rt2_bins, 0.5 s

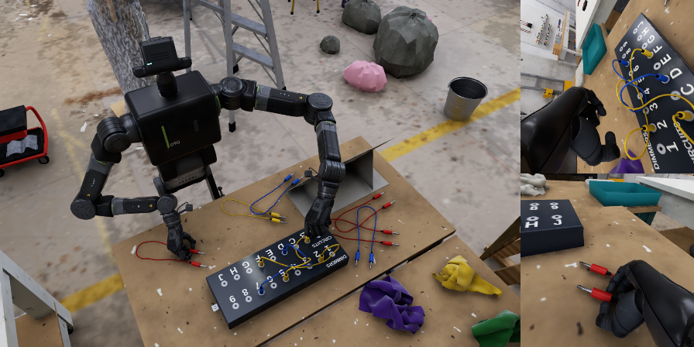R 304 -129 -3, 32 38 -87, 76 -65 0, 7, tips 18 30 107, 18 61 108, 7 43 75, -10 41 66, -21 39 59. L 576 268 220, 41 10 -91, -25 97 0, 17, tips 17 -24 107, 17 -69 108, 6 -43 74, -10 -41 66, -22 -39 59. Base. Camera 1092 -207 1365, -57 28 -77, 47 88 -3

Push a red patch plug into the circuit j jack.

0 128 128 128 128 128 128 255 129 141 122 129 116 121 128 128 126 128 128 126 128 127 126 128 128 128 128 128 128 210 128 128 128 128 128 128 128 128 128 128 128 128 128 128 128 128 128 128
